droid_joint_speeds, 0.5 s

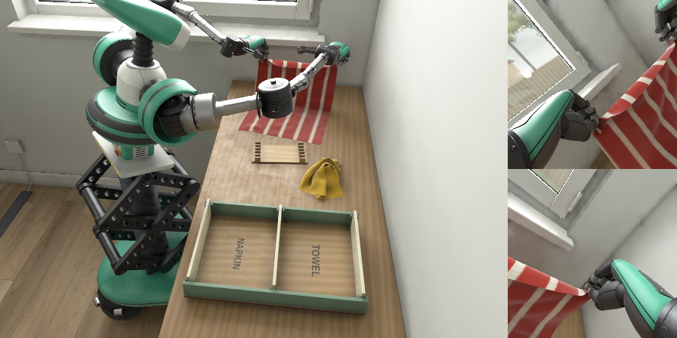R joints 114 35 -103 63 109 -23 -8, 783 -134 217, 42 25 -87, 75 44 49, 0, tips 15 48 121, 23 54 125, 3 54 124, -12 49 122, -27 51 109. L joints 131 29 -115 113 42 -87 109, 603 87 203, 49 16 -85, -81 -28 -52, 0, tips 18 -47 121, 22 -58 126, 4 -50 124, -13 -48 122, -28 -49 110. Torso joints 178. Base. Camera -324 -1186 975, 43 62 -66, 82 -57 0

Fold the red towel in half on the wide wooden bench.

[-0.06, 0.01, 0.02, 0.01, -0.01, 0.05, -0.02, 1.00, 0.000, 0.000, 0.000, 0.000, 0.000, 0.000, 0.000, 0.000, 0.000, 0.000, 0.000, 0.000, 0.000, 0.000, 0.000, -0.06, -0.01, -0.02, 0.01, -0.06, -0.01, 0.05, 1.00, 0.000, 0.000, 0.000, 0.000, 0.000, 0.000, 0.000, 0.002, -0.001, 0.000, 0.000, 0.000, 0.000, 0.000, 0.000, 0.000, 0.000, 0.000, 0.000]
